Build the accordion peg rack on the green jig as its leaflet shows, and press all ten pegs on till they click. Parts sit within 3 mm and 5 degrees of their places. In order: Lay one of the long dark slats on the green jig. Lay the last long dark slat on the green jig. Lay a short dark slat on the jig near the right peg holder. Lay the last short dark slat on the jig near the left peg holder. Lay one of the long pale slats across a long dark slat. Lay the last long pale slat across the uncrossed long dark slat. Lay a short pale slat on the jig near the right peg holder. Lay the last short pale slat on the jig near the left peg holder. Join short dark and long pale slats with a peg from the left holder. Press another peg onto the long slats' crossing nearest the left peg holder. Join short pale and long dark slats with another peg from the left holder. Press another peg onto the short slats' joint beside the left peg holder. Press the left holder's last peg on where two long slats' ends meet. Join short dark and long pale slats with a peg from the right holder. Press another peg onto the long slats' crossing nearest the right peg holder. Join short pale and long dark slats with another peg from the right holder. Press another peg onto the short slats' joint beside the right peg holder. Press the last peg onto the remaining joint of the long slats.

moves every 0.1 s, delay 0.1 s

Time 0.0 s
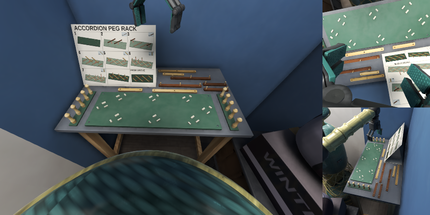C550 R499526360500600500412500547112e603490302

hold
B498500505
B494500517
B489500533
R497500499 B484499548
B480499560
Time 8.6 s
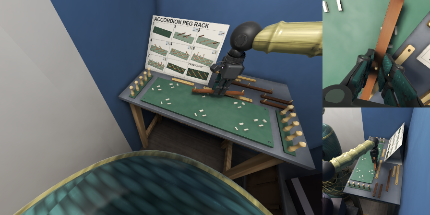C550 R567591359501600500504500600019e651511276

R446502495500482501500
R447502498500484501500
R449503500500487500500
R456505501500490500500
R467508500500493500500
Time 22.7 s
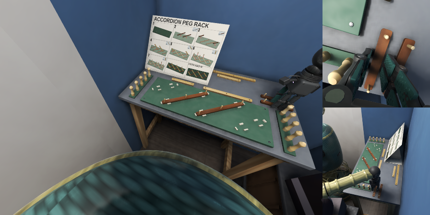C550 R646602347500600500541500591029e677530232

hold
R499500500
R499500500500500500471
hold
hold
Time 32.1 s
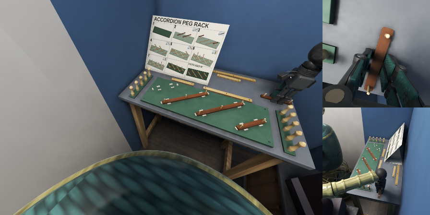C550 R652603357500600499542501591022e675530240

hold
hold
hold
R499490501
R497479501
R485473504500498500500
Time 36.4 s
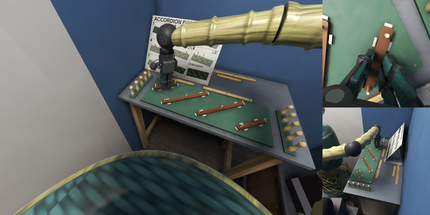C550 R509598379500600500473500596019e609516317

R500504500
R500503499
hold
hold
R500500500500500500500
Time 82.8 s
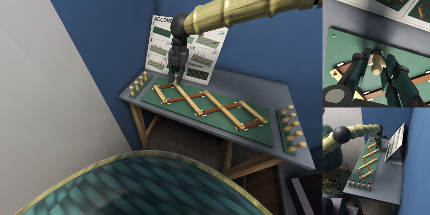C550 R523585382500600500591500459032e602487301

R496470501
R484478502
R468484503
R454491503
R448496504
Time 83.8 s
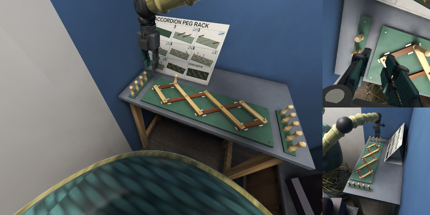C550 R483576385500600500591500459032e571487310

R475521502
R486521501
R495518500
R499512500
hold
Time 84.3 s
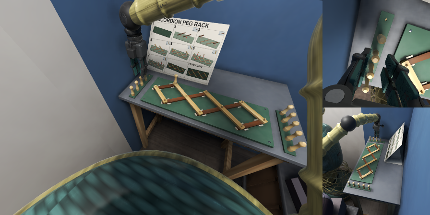C550 R475585386500600500591500459032e564490314

R500501500
hold
hold
R500506500
R499512500
R499518500
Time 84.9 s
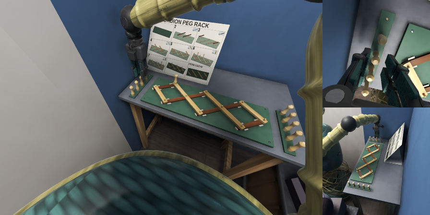C550 R475588386500600500591500459032e564491315

R499521500
R500522500
R501521501
R500515500
R500509500
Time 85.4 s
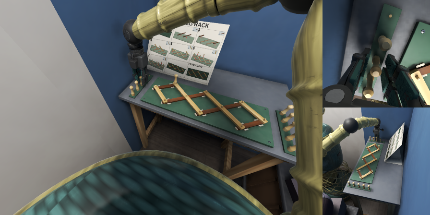C550 R475598386500600500591500459032e563496318

R500504499
hold
R500500500
R500500500500501500468
hold
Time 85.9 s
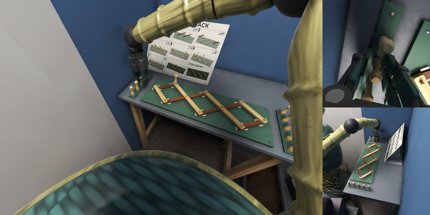C550 R475600386500600500591500459031e563496318

hold
hold
hold
hold
R501489500
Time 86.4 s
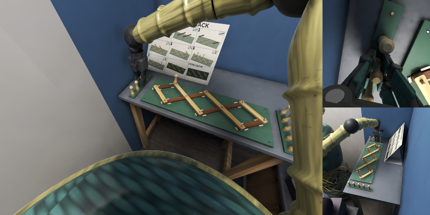C550 R475600386500600500591500458014e563496318

R502479499
R510470495
R519468490e517479483
R532476485
R541486480
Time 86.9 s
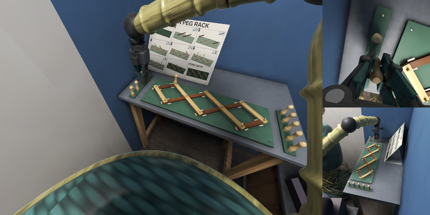C550 R481587383500600501591501458014e572488311

R546494478
R548496478
R547499477
R546500476499499499500
R546500477
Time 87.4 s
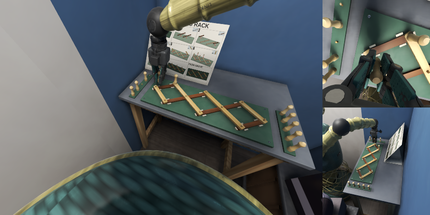C550 R505585371499600501591501458014e594482299

R546500478
R544502480
R540504482
R534507484
R527509486
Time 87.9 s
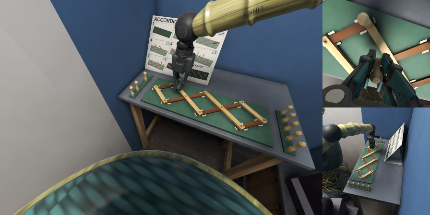C550 R528586361500600500591500459014e613481287

R517510491
R508511496e503500497
R502507499
hold
R500500500
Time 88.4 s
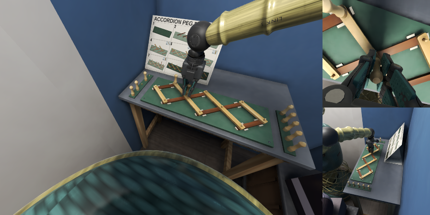C550 R535590357500600500591500459014e615481285

hold
hold
hold
R499500500
R497501500
R497503500
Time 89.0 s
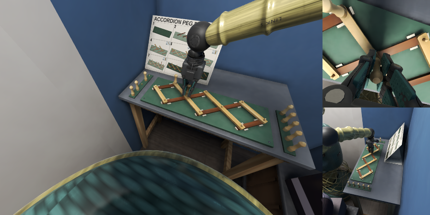C550 R535591357500600500591500459014e615481285

R498505500
R499506500
R500506500
R500506500
R499507500
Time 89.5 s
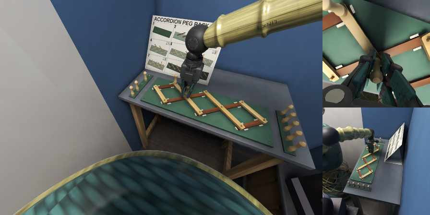C550 R534593357500600500591500459014e615481286

R499508500
R499509500
R499511500500500501500
R499507500
R499503500
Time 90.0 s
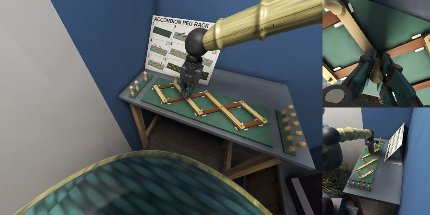C550 R534595358500600500591500459014e615482287

R499502500
hold
hold
R500500500
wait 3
R499500500500500500518
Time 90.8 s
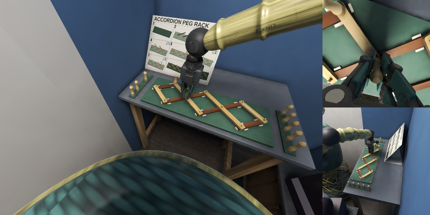C550 R534595357500600500591500459014e615482287

hold
hold
hold
R500496500
R500488500
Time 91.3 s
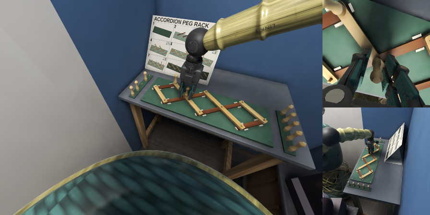C550 R534593357499600500591500459032e615482286

R499477500
R499467501
R497463501
R495466500
R488475500
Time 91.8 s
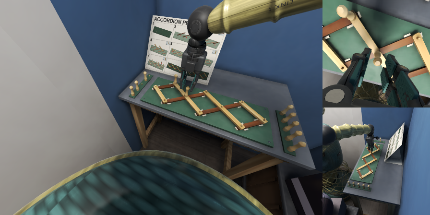C550 R532577358499600500591501459032e615477281

R474484502
R460492504
R451496507
R447498508
R446499508
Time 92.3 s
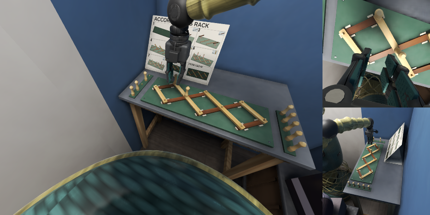C550 R512573360500600500591500459032e599474288

R447500507
R447500505
R448500504
R448501506
R449504507
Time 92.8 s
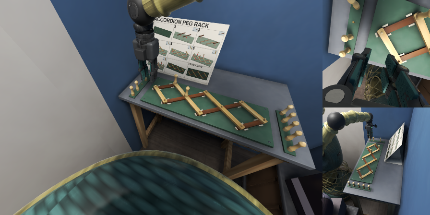C550 R484573363500600500591500459032e577475298

R452510506
R460517504
R472523501e484520521
R484525500e495521520
R494520500
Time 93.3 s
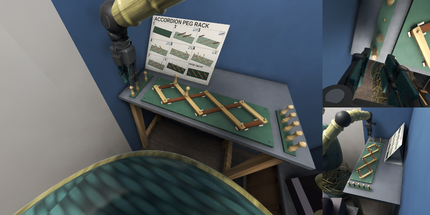C550 R465582365500600500591500459032e563483308

R499512500
hold
hold
hold
hold
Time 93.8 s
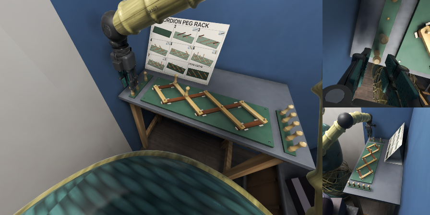C550 R465585365500600500591500459032e563484309

R499506500
R500513500
R500520501500500499500
R501523501
R501523500
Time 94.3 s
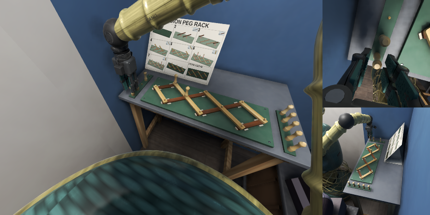C550 R465593365500600500591500459032e561487312

R501519499
R501514499
R500509500
R500505500
hold
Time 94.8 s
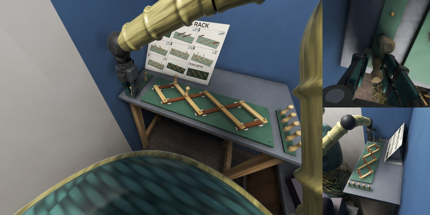C550 R465600365500600500591500459032e560489314

hold
R500499500500500500468
hold
hold
hold
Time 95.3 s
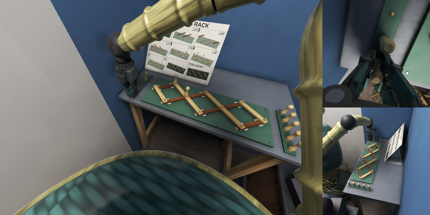C550 R465600365500600500591500459014e560489314

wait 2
R500490499
R501480497
R510471493
R522469489
R533476483
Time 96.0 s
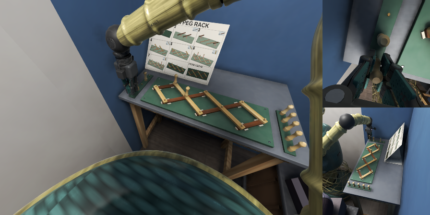C550 R468591363500600500591500459014e567484309

R541487478
R545496478
R547500481499500500500
R547502485e538494480
R545503489
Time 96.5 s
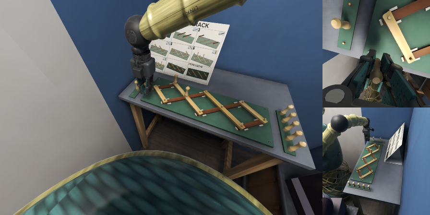C550 R491586353499600500591501459014e588478297

R538506492
R530509495
R519511498
R509509500
R503506500
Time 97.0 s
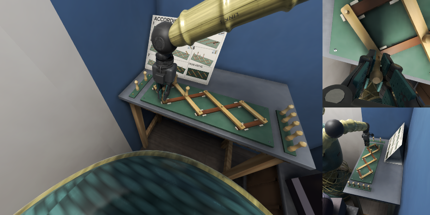C550 R507590350500600500591500459014e599479294

hold
R500500500
hold
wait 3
R500502501
R500504500
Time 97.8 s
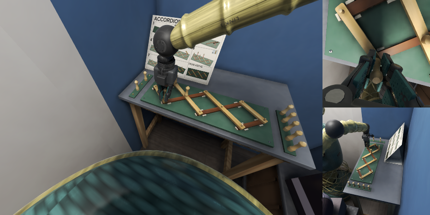C550 R507591350500600500591500459014e599479294

R500505500
R500506499
R500507499
R500507500
R500508500
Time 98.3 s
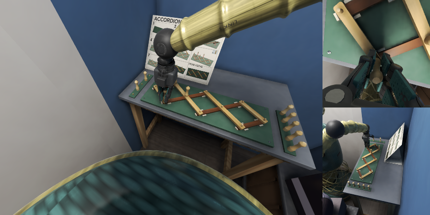C550 R507593350500600500591500459014e598479295

R500510500
R500508499
R500502499
R500500499
hold
hold
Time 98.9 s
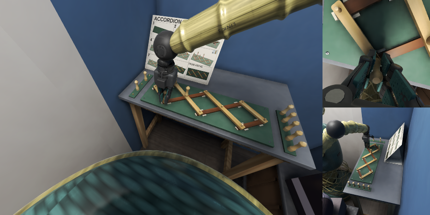C550 R507594350500600500591500459014e598480295

R500500500500500500518
hold
hold
hold
R500497500
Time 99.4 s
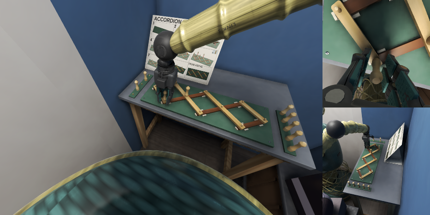C550 R507594350500600500591500459032e598480295

R500488500
R499478500
R499469500
R499465501
R498467502
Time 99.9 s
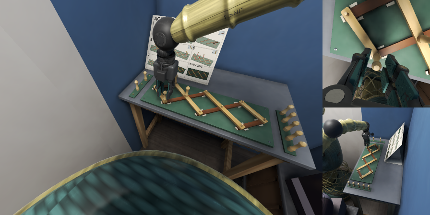C550 R507582350500600500591500459032e600476290

R493474506
R481482515
R469490522
R461496527
R457499529
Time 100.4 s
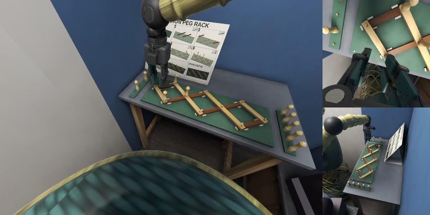C550 R495573359500600500591500459032e590476295

R457500530
R458503529
R462509527
R468516523
R477522516
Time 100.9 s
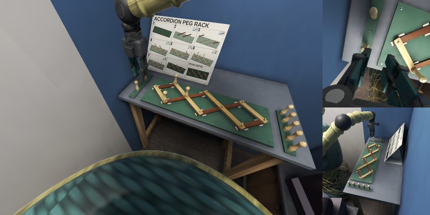C550 R474576373500600499591499459032e569484308

R486523510
R494520504
R498514501
hold
hold
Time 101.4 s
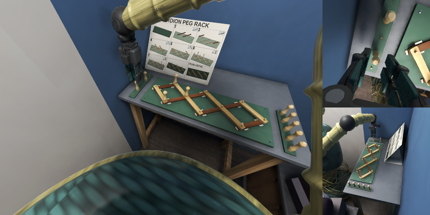C550 R470585376500600500591500459032e565488312

hold
hold
R499507499
R499513499
R499519500
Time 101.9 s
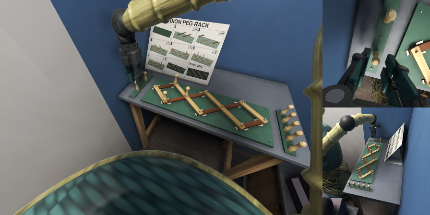C550 R470588375500600500591500459032e564489313

R500521500
R500522500
R500519500e496505505
R500515500e496503503
R499510500
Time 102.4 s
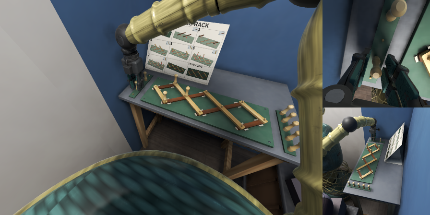C550 R470599376500600500591500459032e563492316

hold
R500501500
R500500499500501500468
hold
hold
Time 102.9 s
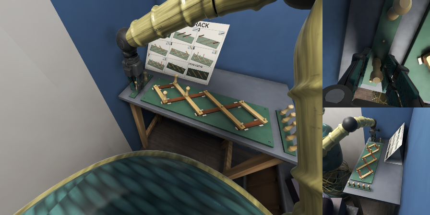C550 R470600375500600500591500458018e562493316

hold
hold
hold
R501491500
R502481500
R505472500
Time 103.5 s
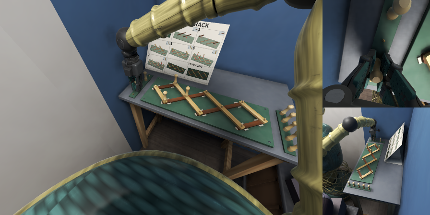C550 R470597375500600500591500458014e563491315

R511469499
R525474499
R537483498
R541494499
R537502500
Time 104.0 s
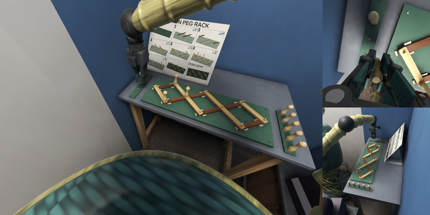C550 R484585375499600500591501458014e576486309

R530508499
R522510499
R514510500500499500500
R506509500
R502506500
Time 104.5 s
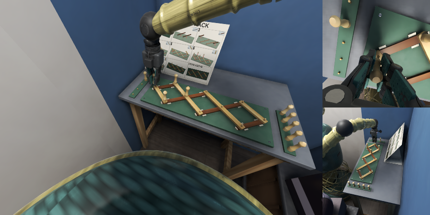C550 R495589375499600500591501459014e585488308

hold
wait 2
R500500500
R500501500
R500503500
R500505500
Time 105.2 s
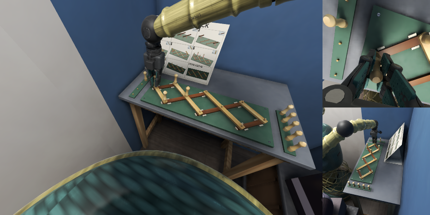C550 R495591375500600500591500459014e585488308

R500506500
R500506500
R500506499
R500507500
R500508500
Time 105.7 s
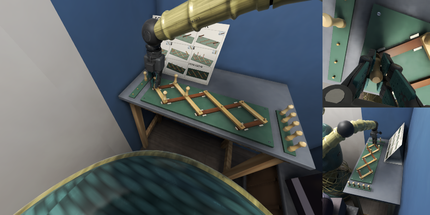C550 R495593375499600500591501459014e585489309

R500509500e495501502
R500510500
R500505500
R499502501
R499501501
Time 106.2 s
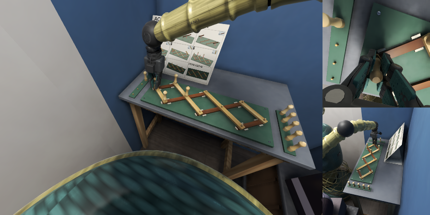C550 R495594375500600500591500459014e584489309

hold
R499501500500500500500
hold
R499501500500500500518
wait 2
R500500500
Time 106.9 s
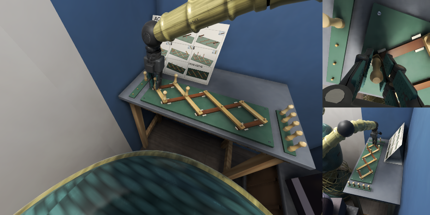C550 R495595375500600500591500459032e583489309

R500499500
R500492500
R501482500
R501470500
R501462501
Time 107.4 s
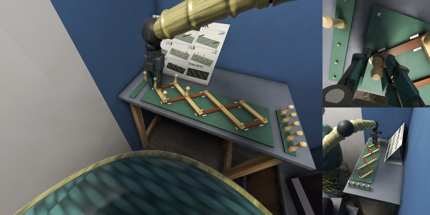C550 R495587375500600500591500459032e584486307

R499463504
R496469508
R487479518
R477488530
R470500537
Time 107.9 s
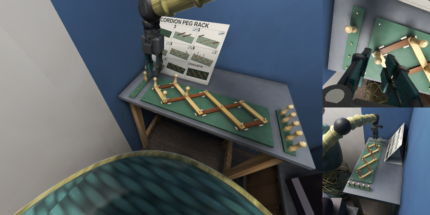C550 R490573383500600500591500459032e579485308

R470510537
R477519528
R486525518
R493524509
R497518503
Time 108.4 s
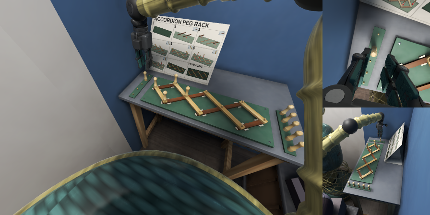C550 R480581396500600499591500459032e567495318

R500510501
R500504500
hold
hold
R499506500
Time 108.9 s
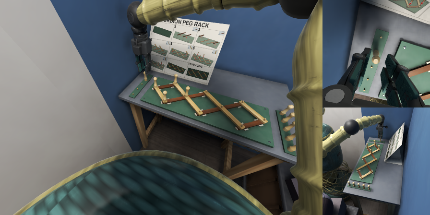C550 R480585396500600500591500459032e567496318

R499514501
R499521500
R499523499
R500522500
R501520501e497505504
